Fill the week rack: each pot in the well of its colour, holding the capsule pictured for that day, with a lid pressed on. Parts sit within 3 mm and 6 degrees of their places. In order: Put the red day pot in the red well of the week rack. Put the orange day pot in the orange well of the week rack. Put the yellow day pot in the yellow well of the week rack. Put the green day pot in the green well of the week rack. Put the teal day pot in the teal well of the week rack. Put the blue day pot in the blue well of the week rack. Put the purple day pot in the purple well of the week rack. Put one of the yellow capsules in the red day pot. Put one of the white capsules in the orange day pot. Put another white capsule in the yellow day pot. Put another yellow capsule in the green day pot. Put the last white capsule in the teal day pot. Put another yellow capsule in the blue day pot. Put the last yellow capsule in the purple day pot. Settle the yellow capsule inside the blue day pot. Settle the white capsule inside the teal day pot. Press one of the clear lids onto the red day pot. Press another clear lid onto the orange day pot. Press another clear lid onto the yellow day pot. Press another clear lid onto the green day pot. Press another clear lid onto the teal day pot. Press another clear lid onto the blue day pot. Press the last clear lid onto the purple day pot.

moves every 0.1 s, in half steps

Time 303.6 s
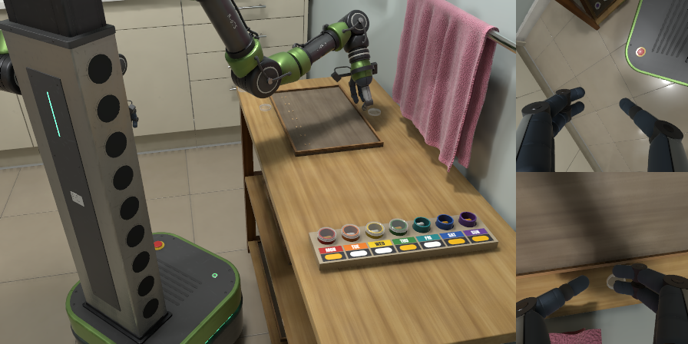C534 R567668589515598511482492598028t500476629i512521630m488521630e488626548 L380698614515594531458534416049t500534646i512467647m488467647e341614538

R406472379500488490500t500505500i500495500m500495500
R429478363497496493500t500505500i500495500m500495500
R451484354494502497500t500505500i500495500m500495500
R475488346491508505500t500505500i500495500m500495500
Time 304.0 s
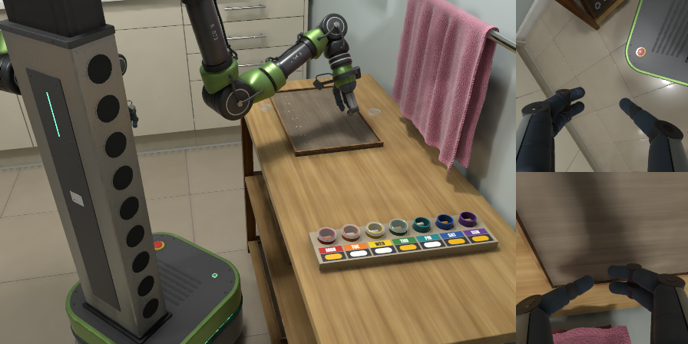C534 R555664572519597512477493597017t500481629i512516631m488516631e471632535 L380698614515594531458534416049t500534646i512467647m488467647e342614538

R493492345490514513500t500505500i500495500m500495500
R507496343489516518500t500505500i500495500m500495500
R515500344490518523500t500505500i500495500m500495500
R526500344492518523500t500505500i500495500m500495500
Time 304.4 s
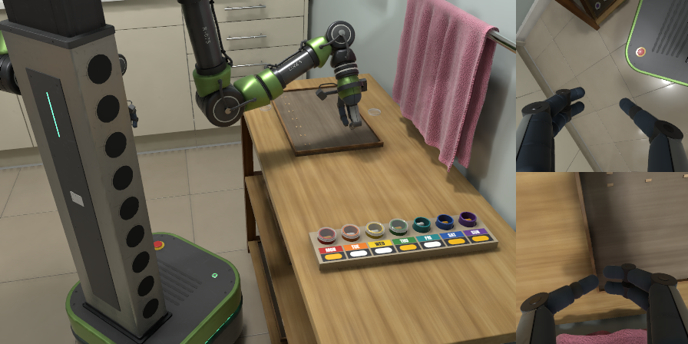C534 R554663546512599506485496599004t500488629i512509631m488509631e468633530 L380698614515594531458534416049t500534646i512467647m488467647e342614538

R533500345494518523500t500505500i500495500m500495500
R540500344495516519500t500505500
R544500345496516513500t500501500i500499500m500499500
R542500345497514508500t500501500i500499500m500499500
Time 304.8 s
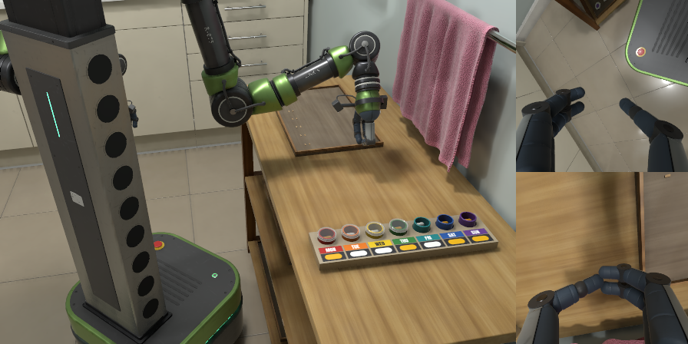C534 R559663526502600503493497600000t500493630i512505631m488505631e476632528 L380698614515594531458534416049t500534646i512467647m488467647e342614538

R542498345497514504500
R542498345498512502500
R542498345498510500500
R544500345
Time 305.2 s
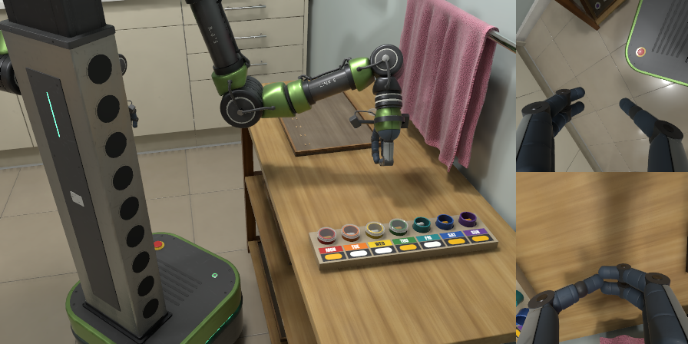C534 R566663499500600503501497600000t500493630i512504631m488505631e484630523 L380698614515594531458535416049t500534646i512467647m488467647e342614538

R544504345498504500500
R544506345
R543508349498502500500
R541510361
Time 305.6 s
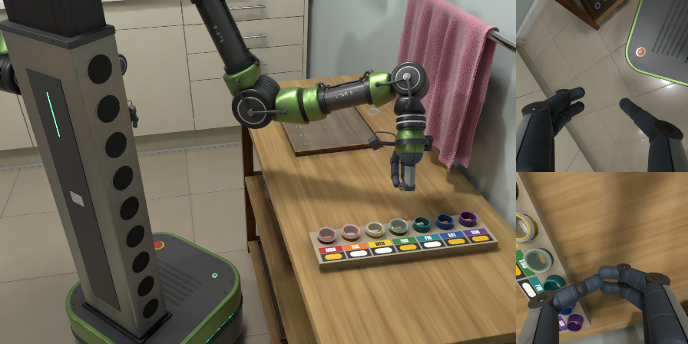C534 R572664476499600503502497600000t500493630i512504631m488505631e492626516 L380698614515594531458535416049t500534646i512467647m488467647e342614538

R534510378
R526510403
R520508430498498498500
R511504457
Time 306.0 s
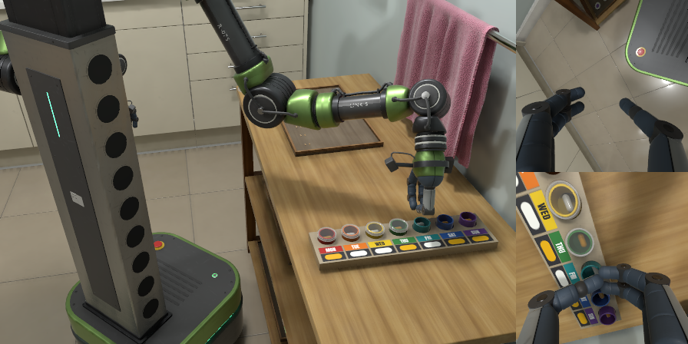C534 R577666459499600503503497600000t500493630i512504631m488505631e499622508 L380698613515594531458535416049t500534646i512467647m488467647e342614538

hold
hold
hold
hold
R500500500
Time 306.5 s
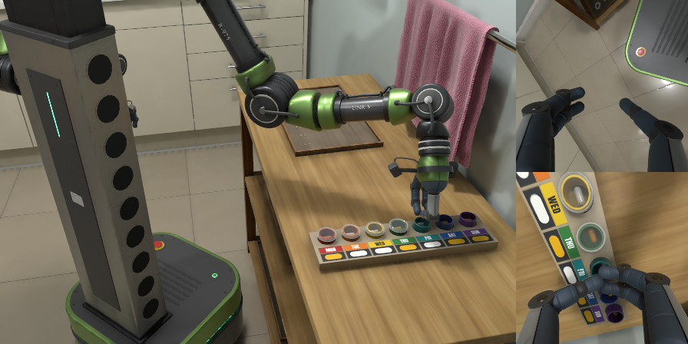C534 R578666457500600502502498600000t500493630i512504631m488505631e500622507 L380698614515594531458535416049t500534646i512467647m488467647e342614538

hold
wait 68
R496498513t500499500i500501500m500501500
R493498529t500490501i500510501m500510501
R489498555500498500500t500480500i500520500m500520500
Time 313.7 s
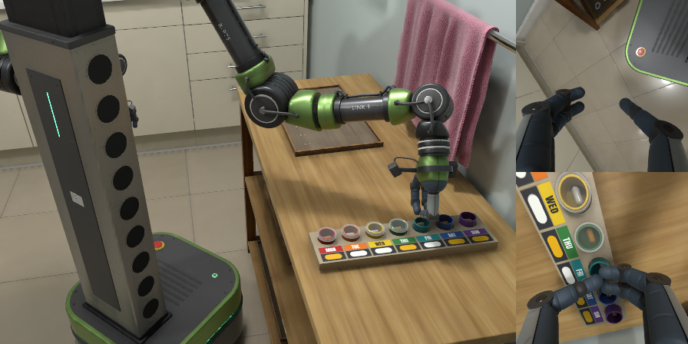C534 R578667458500600502502498600000t500491630i512507631m488507631e500622508 L380698613515594531458535416049t500534646i512467647m488467647e342614538

R487498581500496500500t500478500i500522500m500522500
R482498609500494500500t500485499i500517499m500517499
R477498630500492500500
R475498642500490500500
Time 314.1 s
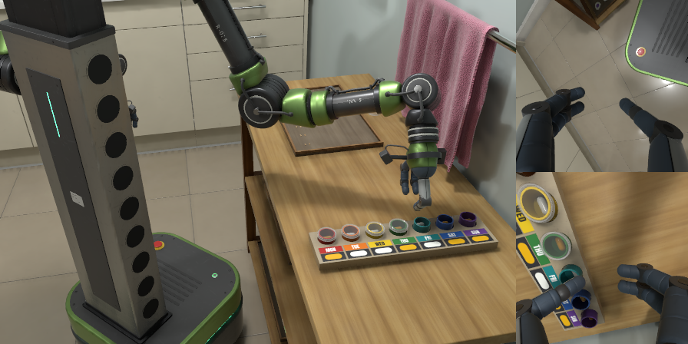C534 R576666469500600502500498600040t500470630i512527631m488527631e495625514 L380698613515594531458535416049t500534646i512467647m488467647e342614538

R474498646500488500500
R474500648502486500500
R474500648502486500500
R474500648502484500500
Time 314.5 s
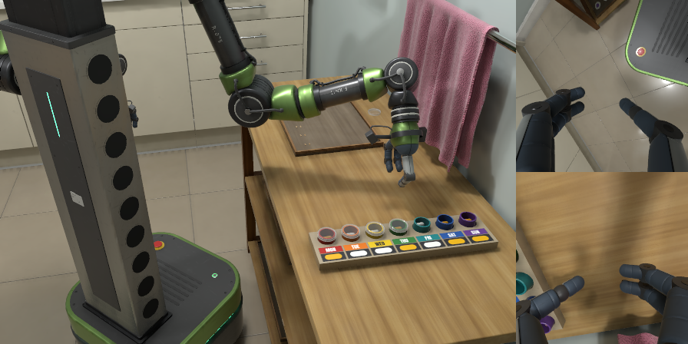C534 R572667494500600501493499600044t500469629i512530630m488530630e487629522 L380698614515594531458534416049t500534646i512467647m488467647e341614538

R476498648502482500500
R476500648502482500500
R476500648502480500500
R476500648502480500500
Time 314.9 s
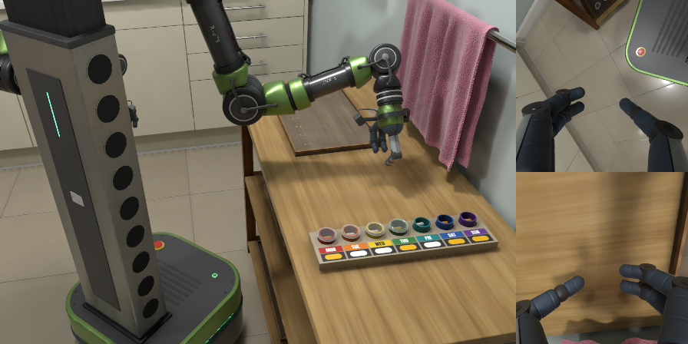C534 R569667516500600502483499599044t500469629i512530630m488530630e482630527 L380698614515594531458534416049t500534646i512467647m488467647e341614538

R474502648502480500500
R476502648502480500500
R480502649502480500500
R484500649502478500500
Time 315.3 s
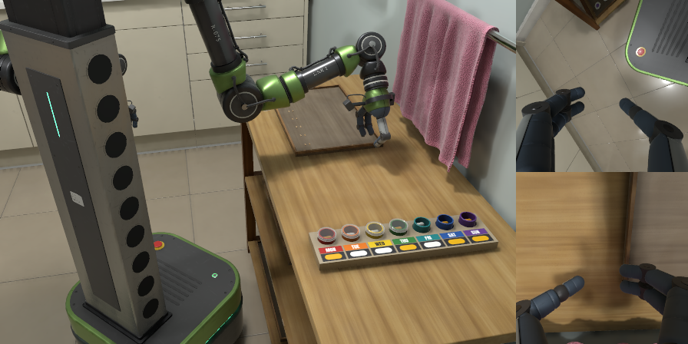C534 R565667539500600502473498596044t500469629i512530630m488530630e480631532 L380698614515594531458534416049t500534646i512467647m488467647e341614538

R488502650500478500500
R492504649500480500500
R500506648502482500500
R510506648502484500500
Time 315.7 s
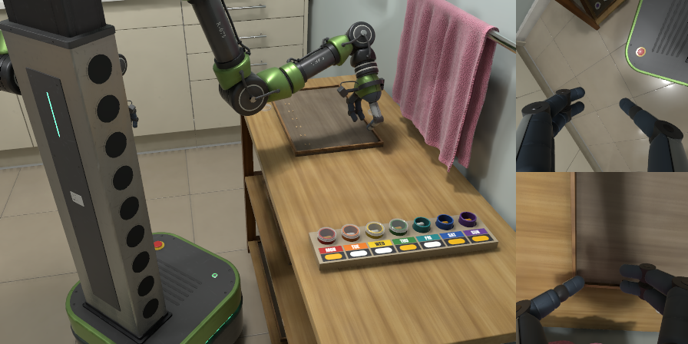C534 R564668559500600501464499593044t500469629i512530630m488530630e483629539 L380698614515594531458534416049t500534646i512467647m488467647e341614538

R522510648502488500500
R538514642502492500500
R551518636
R558518619
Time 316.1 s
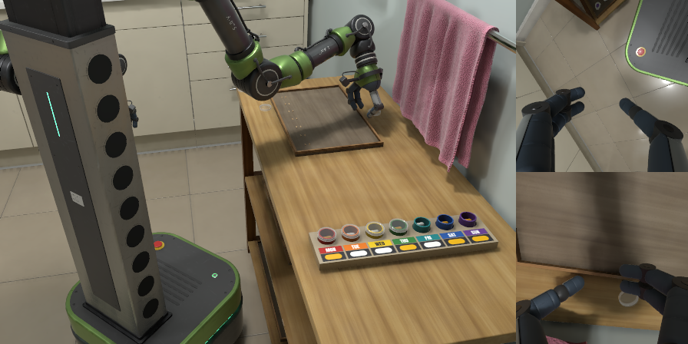C534 R568670581499600501458498591044t500469629i512530630m488530630e492624550 L380698614515594531458534416049t500534646i512467647m488467647e342614538

R558516601502502500500
R550510577
R537506557
R523502534
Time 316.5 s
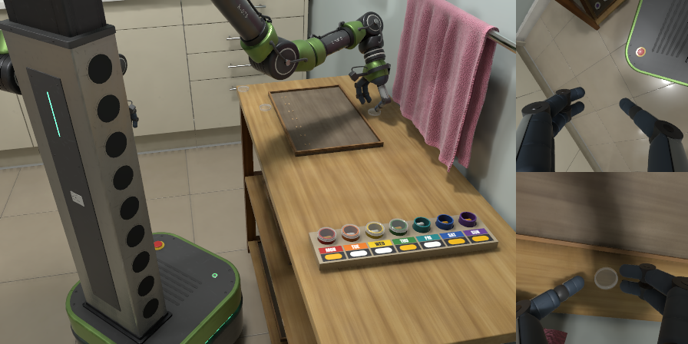C534 R578673597499600502459498591044t500469629i512530630m488530630e503615560 L380698614515594531458534416049t500534646i512467647m488467647e342614538

hold
hold
hold
hold
hold
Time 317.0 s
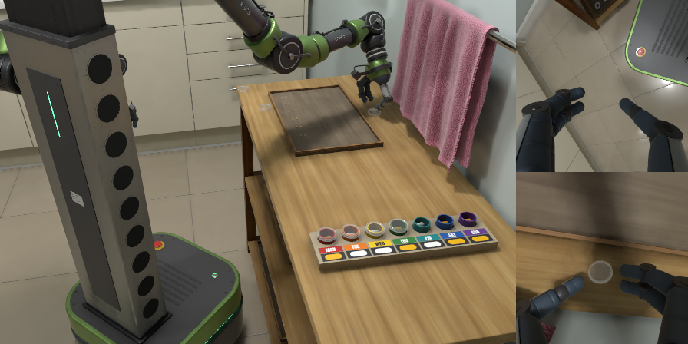C534 R579673600499600502459498591044t500469629i512530630m488530630e504613562 L380698614515594531458534416049t500534646i512467647m488467647e341614538

R504512499
R511526498
R511536498
R507536497
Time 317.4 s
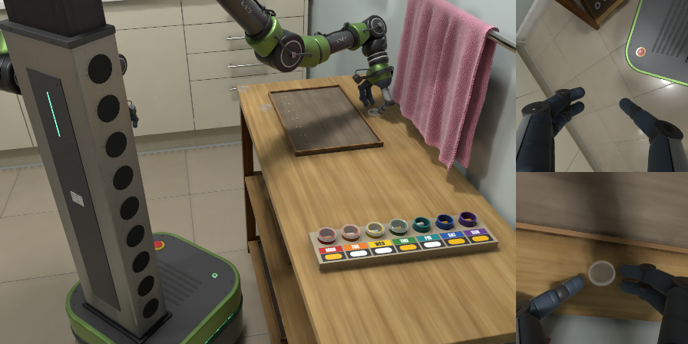C534 R581677600499600502459498591044t500469629i512530630m488530630e505612562 L380698614515594531458534416049t500534646i512467647m488467647e342614538

R500528498
R498520498
hold
hold
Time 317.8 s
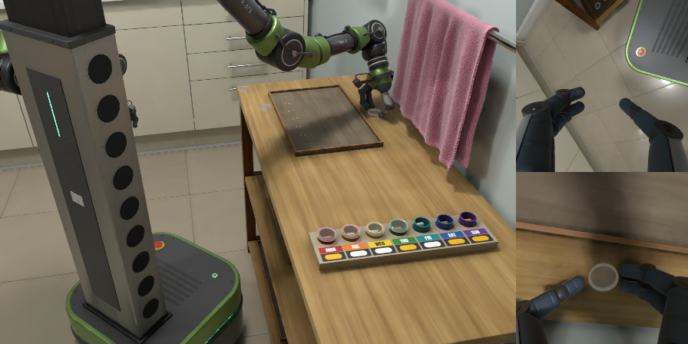C534 R581679599499600502459498591043t500470629i512530630m488530630e506611562 L379698614515594531458535416049t500534646i512467647m488467647e342614538

R498506500500500500500
Rt500499501
hold
Rt500503501i500496500m500496500
Rt500504501i500495500m500495500
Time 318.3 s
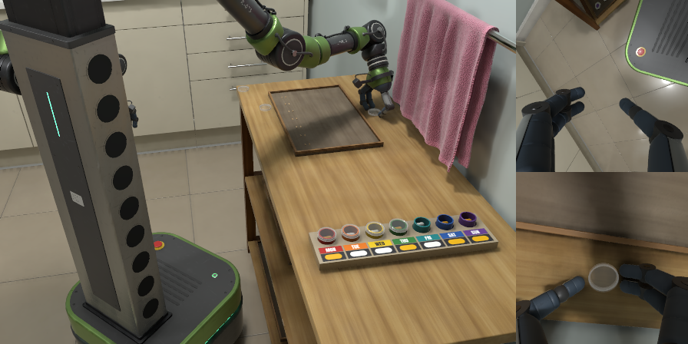C534 R581679599500600501459499591042t500470629i512529630m488529630e506611563 L380698614515594531458534416049t500534646i512467647m488467647e342614538

Rm500495500
Rt500504501i500495500m500495500
Rt500504501i500495500m500495500
Rt500504501i500495500m500495500
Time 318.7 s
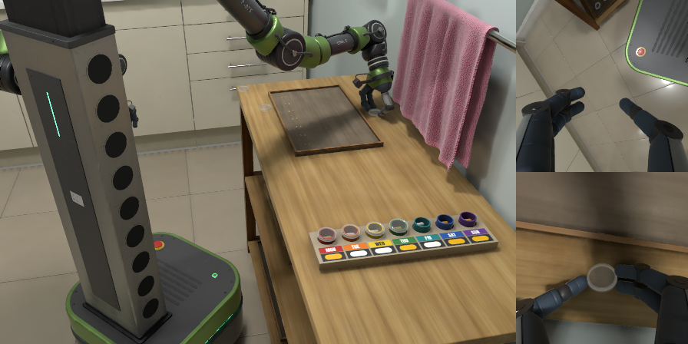C534 R581679599500600501459499591033t500473629i512523631m488523631e506611563 L380698614515594531458534416049t500534646i512467647m488467647e342614538

Rt500499500i500501500m500501500
R496504501
R496502501
R496500499t500500501
